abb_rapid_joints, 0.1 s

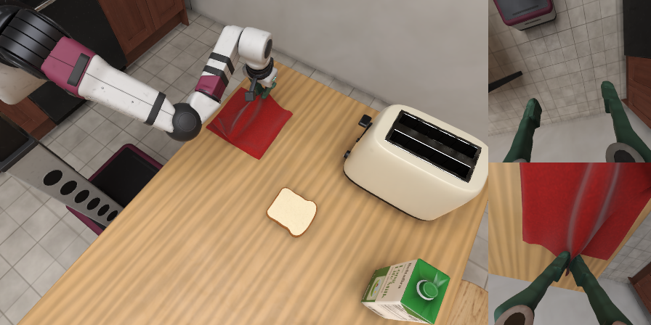R joints 16 51 96 51 -97 9, 449 -466 68, 21 1 -98, -1 100 0, 1. L joints 53 7 64 12 -115 14, 562 212 95, 0 0 -100, 0 100 0, 100. Torso joints 690. Camera -46 -757 730, 36 27 -89, 58 -82 -1
T_ROB_R: MoveAbsJ [15.8,50.5,96.3,50.8,-96.7,8.7], vmax, fine, tool0;
T_ROB_R: g_MoveTo 1.4;
T_ROB_L: MoveAbsJ [53.4,6.8,64.2,12.0,-115.1,13.6], vmax, fine, tool0;
T_ROB_L: g_MoveTo 100.0;
Set_torso [689.7];

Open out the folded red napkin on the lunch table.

T_ROB_R: MoveAbsJ [15.8,50.5,96.2,50.8,-96.8,8.7], vmax, fine, tool0;
T_ROB_R: g_MoveTo 0.3;
